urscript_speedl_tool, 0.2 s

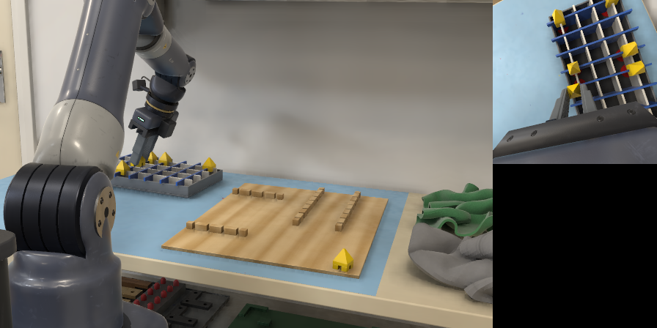R -231 296 1275, -38 91 17, 42 1 91, 23. Base. Camera 1171, 0 23 97, 100 -2 0

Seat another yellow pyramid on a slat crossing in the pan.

speedl(in_tool([0.012, 0.025, 0.039, 0.03, 0.00, -0.13]), a=5)
rq_move(219)
set_base([0.000, 0.000, 0.00])
